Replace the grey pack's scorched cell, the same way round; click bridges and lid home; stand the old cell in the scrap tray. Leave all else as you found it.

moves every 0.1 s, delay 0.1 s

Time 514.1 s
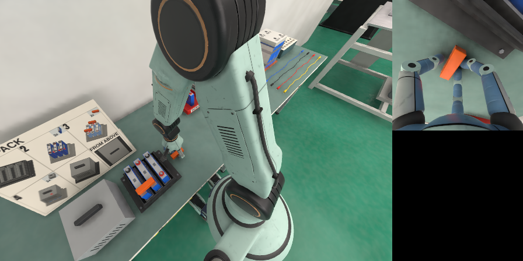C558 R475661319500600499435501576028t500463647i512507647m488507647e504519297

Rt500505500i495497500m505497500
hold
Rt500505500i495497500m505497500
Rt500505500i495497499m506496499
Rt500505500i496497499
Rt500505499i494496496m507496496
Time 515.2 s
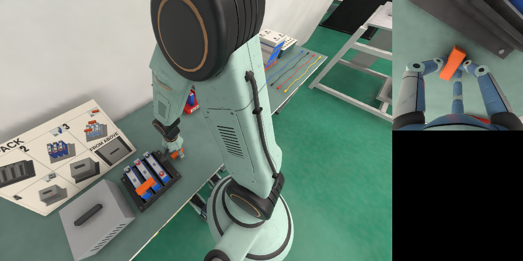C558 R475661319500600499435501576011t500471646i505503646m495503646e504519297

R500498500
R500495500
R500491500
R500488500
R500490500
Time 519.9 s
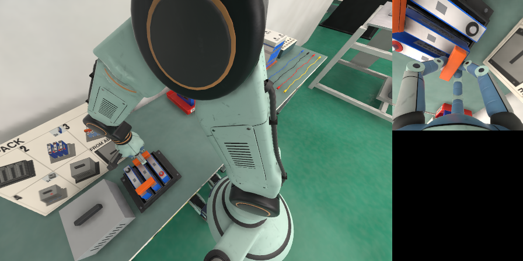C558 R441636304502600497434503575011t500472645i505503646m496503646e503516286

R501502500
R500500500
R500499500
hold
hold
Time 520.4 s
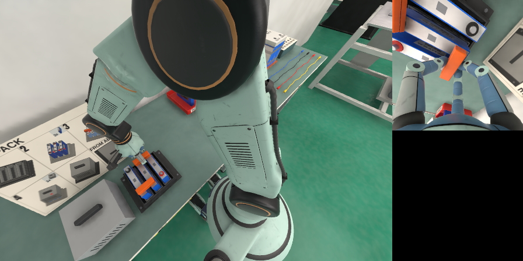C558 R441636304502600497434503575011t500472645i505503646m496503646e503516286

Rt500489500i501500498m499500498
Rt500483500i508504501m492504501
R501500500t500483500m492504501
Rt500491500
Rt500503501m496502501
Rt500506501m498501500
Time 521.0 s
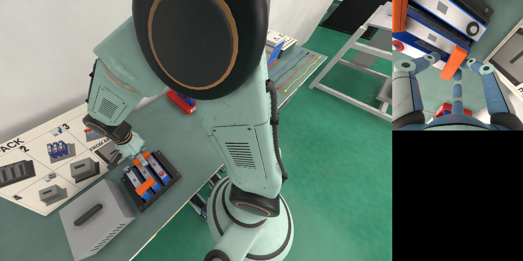C558 R442636304502600497434503575033t500455646i512507647m488507647e503516286

hold
hold
hold
R500493500
R500485499
R498480496
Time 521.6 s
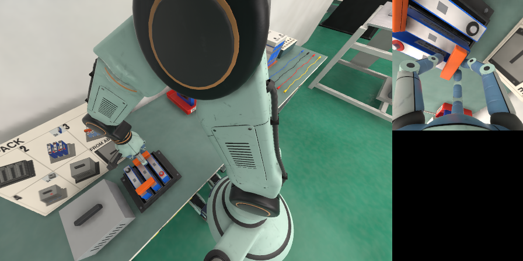C558 R442634304502600497434503575031t500461646i513507647m486508647e504516286

R494479492
R486483479
R478489466
R474495458500500500500
R470499454500500501500
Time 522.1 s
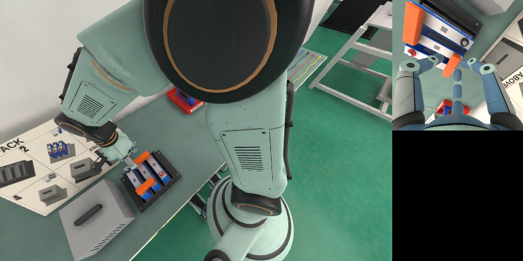C558 R436625295502600497434503575031t500461646i513507647m486508647e505514282

R470500453
R471500454500500501500
R470500453
R470500454500499501500
R472499460500499501500
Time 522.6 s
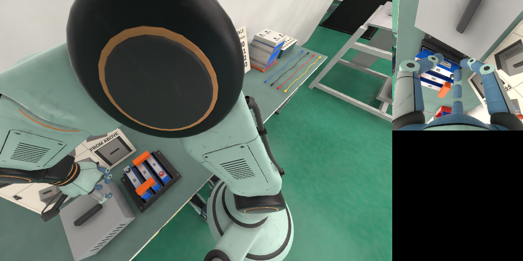C558 R419625270501600499434502575031t500461646i513507647m486508647e493519276

R475498466500500501500
R482501475
R490504485
R496508493
R499511498
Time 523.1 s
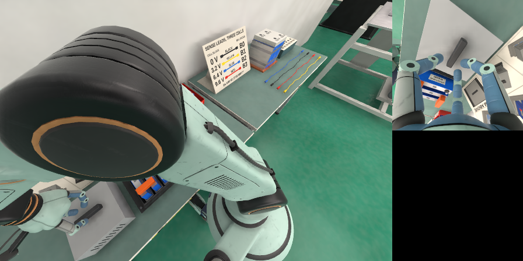C558 R407625254501600500434501575031t500461646i513507647m486508647e484524269

R500508500500500500500
hold
R500500500
hold
hold
R499506501
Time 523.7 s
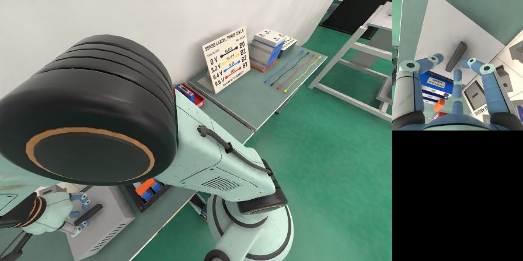C558 R406628254501600499434501575031t500461646i513507647m486508647e482526269

R499511502
R499514502
R500515501
R500513500
R500510500
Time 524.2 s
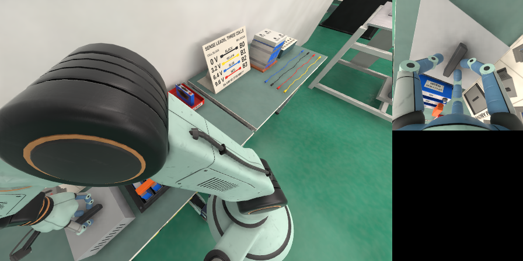C558 R406634254501600499434501575031t500461646i513507647m486508647e480527269

R500506500
hold
hold
hold
Rt500505500i495497500m505497500
hold
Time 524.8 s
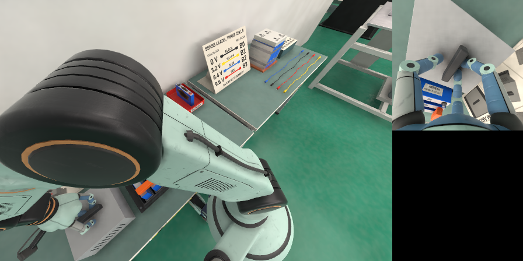C558 R406636254501600499434501575030t500461646i513507647m487508647e479528269

Rt500505500i495497500m505497500
Rt500505500i494497499m505497499
Rt500505500i494497499m505497499
Rt500505500i495497499m501499499
Rt500505500
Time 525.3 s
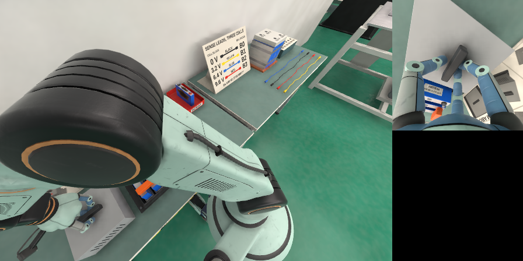C558 R406636254501600499434501575016t500470646i507504648m493505647e479528269

Rt500505500
Rt500505500
Rt500505500
Rt500506498i491494494m507496496
Rt500515493i479487484m520489486
Rt500524487i469481472m529483475
Rt500526485i468480469m530483472
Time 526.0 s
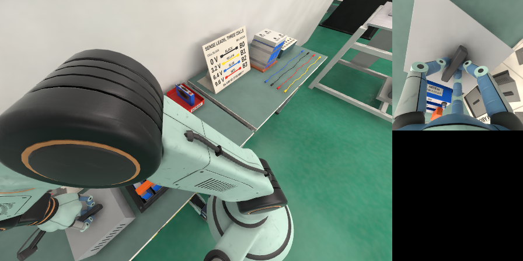C558 R406636254501600499434501575009t500476646i505504647m493504646e479528269

Rt500526486i468481469m530483473
hold
R500497500
R500494500
R500490500
R501488500
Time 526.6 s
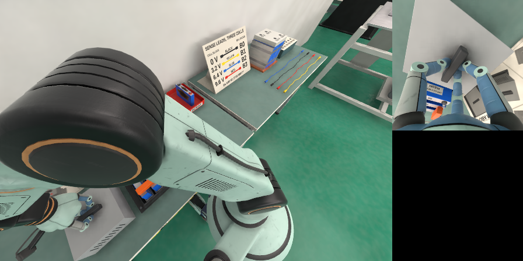C558 R406635254501600499434501575007t500477646i504503646m494503645e479528269

R501488499
R500491499
R500495500
hold
hold
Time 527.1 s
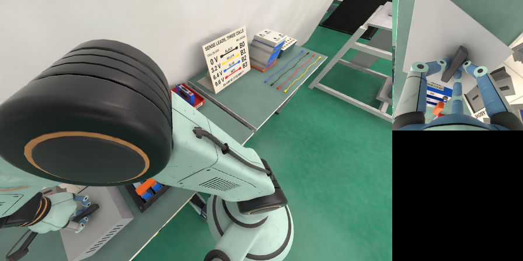C558 R406631254501600499434501575007t500477646i504503646m494503645e481526269

hold
R501493502
R503485504
R507473508
R510462511
R513454512
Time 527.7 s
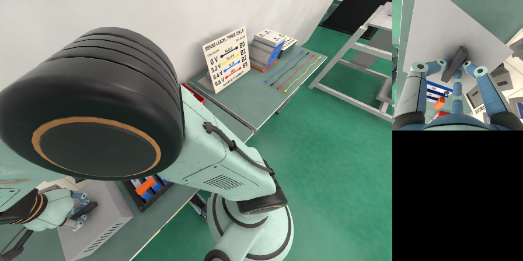C558 R408625256500600499434501575007t500477646i504503646m494503645e485524270

R515450513500500500500
R518455516
R520466518500500500500
R522479521
R525492524
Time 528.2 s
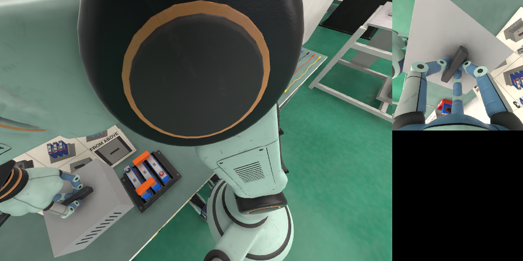C558 R417602264499600499434500575007t500477646i504503646m494503645e500515274

R531497529500499500500
R537497534
R540498537
R539500535500499500500
R531502528
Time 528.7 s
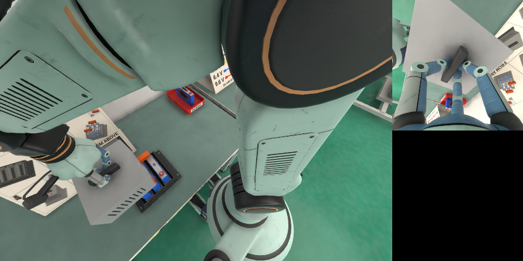C558 R435599280499600499433500574007t500477646i504503646m494503645e518509277

R522506521500500500500
R513520512
R506533505
R502540502
R501540501
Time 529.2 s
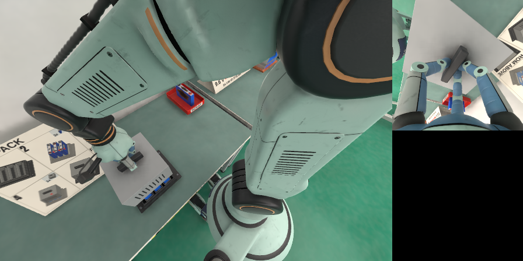C558 R446608289498600498432500574007t500477646i504503646m494503645e525508278

R500530501
R500518500
R500508500
hold
R500500500
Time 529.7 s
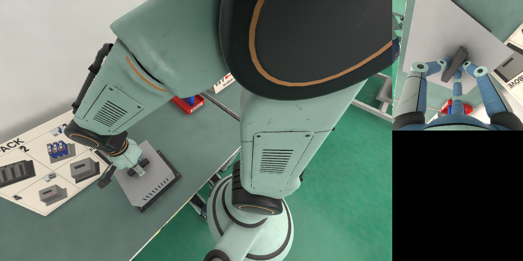C558 R446623289498600499432500574007t500477646i504503646m494503645e518510279

hold
hold
hold
R501502500
R501505500500499500500
R501506500
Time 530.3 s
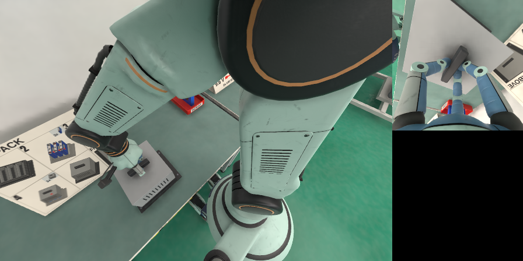C558 R446623289498600499432500574007t500477646i504503646m494503645e517510279

R500506500
R500507500
R500509500
R500510500
R500510501t500525487
